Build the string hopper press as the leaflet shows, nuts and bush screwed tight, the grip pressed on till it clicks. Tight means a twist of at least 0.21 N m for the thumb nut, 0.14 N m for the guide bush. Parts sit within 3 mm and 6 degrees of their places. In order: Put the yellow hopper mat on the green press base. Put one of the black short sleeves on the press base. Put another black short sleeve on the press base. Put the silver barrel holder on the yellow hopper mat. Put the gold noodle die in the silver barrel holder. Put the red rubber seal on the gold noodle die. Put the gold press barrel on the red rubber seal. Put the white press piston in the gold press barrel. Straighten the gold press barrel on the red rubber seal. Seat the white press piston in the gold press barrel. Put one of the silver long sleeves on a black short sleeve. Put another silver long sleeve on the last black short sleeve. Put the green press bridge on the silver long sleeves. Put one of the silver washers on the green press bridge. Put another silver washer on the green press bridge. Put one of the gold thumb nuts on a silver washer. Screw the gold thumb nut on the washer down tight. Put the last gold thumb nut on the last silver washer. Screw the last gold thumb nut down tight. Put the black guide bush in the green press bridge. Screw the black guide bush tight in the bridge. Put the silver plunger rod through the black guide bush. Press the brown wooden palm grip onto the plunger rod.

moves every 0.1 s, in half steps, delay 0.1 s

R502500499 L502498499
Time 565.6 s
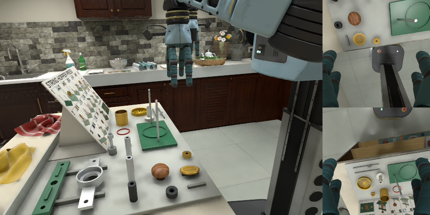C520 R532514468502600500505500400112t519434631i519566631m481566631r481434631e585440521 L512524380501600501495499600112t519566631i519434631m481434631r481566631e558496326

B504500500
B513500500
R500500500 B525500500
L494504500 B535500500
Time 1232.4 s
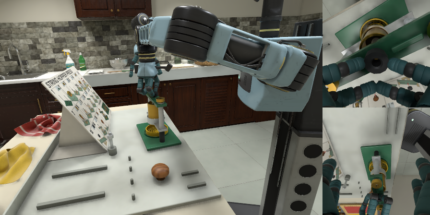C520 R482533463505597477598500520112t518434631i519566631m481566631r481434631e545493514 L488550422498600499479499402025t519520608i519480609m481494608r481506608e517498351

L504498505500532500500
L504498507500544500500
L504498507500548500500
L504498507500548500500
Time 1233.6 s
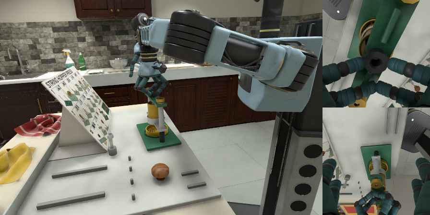C520 R482533463505597477598500520112t518434631i519566631m481566631r481434631e545494513 L490550425499600500420499440025t519520608i519479609m481494608r481506608e516499353

L507498504500550500500
L507498504500550500500
L507498502500550500500
L509498502500550500500
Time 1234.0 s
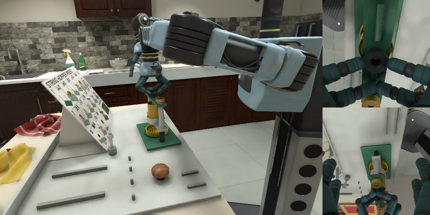C520 R482533463505597477598500520112t518434631i519566631m481566631r481434631e545494513 L491550425499600500406499466025t519520608i519479610m481494608r481506608e516500353

L509498502500550500500
L508498500500548500500
L508496500500548500500
L508496500500550500500
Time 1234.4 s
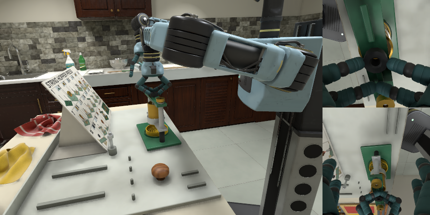C520 R482533463505597477598500520112t518434631i519566631m481566631r481434631e545494513 L492550426499600501400499497025t519520608i519479610m481494608r481506608e516501353

L508498498498550501500
L510498497498550501500
L510498497498550501500
L509498495499550498500
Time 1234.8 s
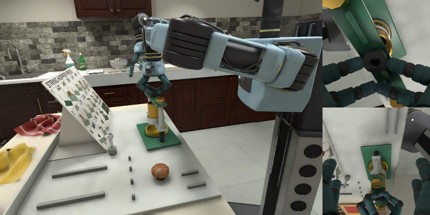C520 R482533463505597477598500520112t518434631i519566631m481566631r481434631e545494513 L494550425499600501404499526025t519520608i519479610m481494608r481506608e516502353

L509498495499550498500
L509498495500548500500
L507498496500548500500t500498499i500508495
L507498494500550500500e501500496
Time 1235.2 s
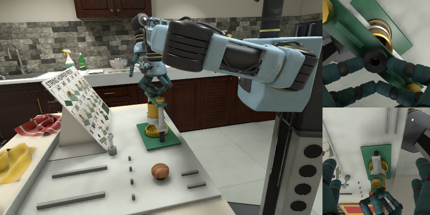C520 R482533463505597477598500520112t518434631i519566631m481566631r481434631e545494513 L495550425499600501413499550025t519520608i519479610m481494608r481506608e516503352

L507500494500550500500
L507500494500550500500
L506500492500548500500
L506498492500550500500
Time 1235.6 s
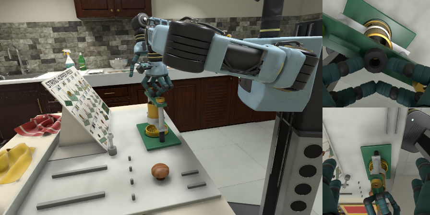C520 R482533463505597477598500520112t518434631i519566631m481566631r481434631e545494513 L496550424500600501434499575025t519520608i519479610m481494608r481506608e516504351

L504498493500550500500
L504498493500550500500
L504498493500548500500
L504498493498548499500
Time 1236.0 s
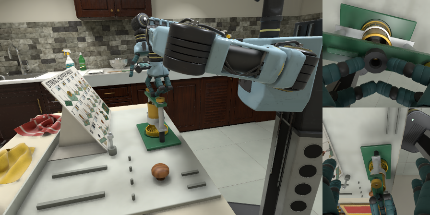C520 R482533463505597477598500520112t518434631i519566631m481566631r481434631e545494513 L497550423500600501455499589025t519520608i519479610m481494608r481506608e516504350

L502498493498546499500
L503498495500534500500
L501498498
hold
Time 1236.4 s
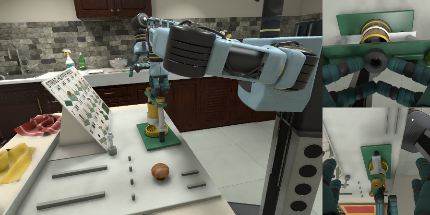C520 R482533462505597477598500520112t518434631i519566631m481566631r481434631e545494513 L497550422500600501481499598025t519520608i519479609m481494608r481506608e516505349

L500498500
hold
hold
L501498498500516500500
L503498495500532500500
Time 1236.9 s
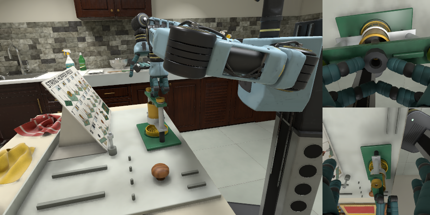C520 R482533462505597477598500520112t518434631i519566631m481566631r481434631e545494513 L497550421500600501482499598025t519520608i519479609m481494608r481506608e516506348

L504498493498544501500
L502498491498548501500
L502498491498550501500
L502496493500550500500
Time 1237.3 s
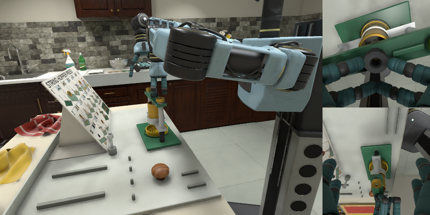C520 R482533462505597477598500520112t518434631i519566631m481566631r481434631e545494513 L497550420500600501503499600025t519520608i519479609m481494608r481506608e516506348

L500496494500548500500
L500496494500548500500
L498498494500548500500
L498498494500550500500e501498498
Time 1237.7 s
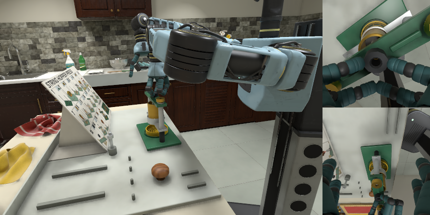C520 R482533462505597477598500520112t518434631i519566631m481566631r481434631e545494513 L497550419500600501535499594025t519520608i519479609m481494608r481506608e516507346

L498496494500550500500
L498496494498550501500
L496496495498550501500
L496498495500548500500
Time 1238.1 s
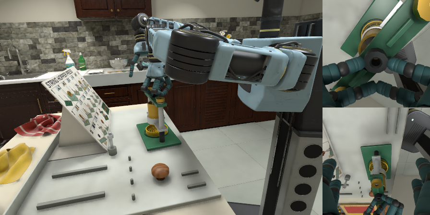C520 R482533462505597477598500520112t518434631i519566631m481566631r481434631e545494513 L496550418501600500558499582025t519520608i519479609m481494608r481506608e517507345

L497498497500548500500
L497498497500548500500
L495498497500550500500
L495498497500550500500
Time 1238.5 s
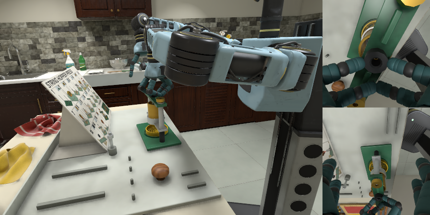C520 R482533462505597477598500520112t518434631i519566631m481566631r481434631e545494513 L495550417501600500578499562025t519520609i519479609m481494608r481506608e517508345

L496498499500550500500
L496498499500548500500
L496498501498548501500
L496498501498548501500
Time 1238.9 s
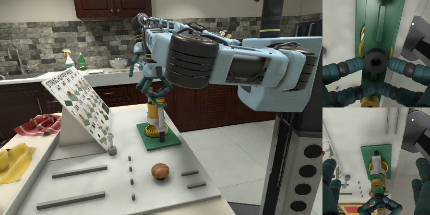C520 R482533462505597477598500520112t518434631i519566631m481566631r481434631e545494513 L494550417501600500593499537025t519520609i519479609m481494608r481506608e517509345

L496498501500550500500
L496496501500550500500
L496498501500550500500
L497498503501550502500
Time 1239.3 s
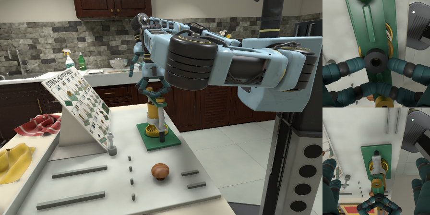C520 R481533462505597477598500520112t518434631i519566631m481566631r481434631e545494513 L493550416501600499600499509025t519520609i519479609m481494608r481506608e516510345

L497498503501550502500
L497496503500548500500
L497496503498548501500
L497498503498550501500
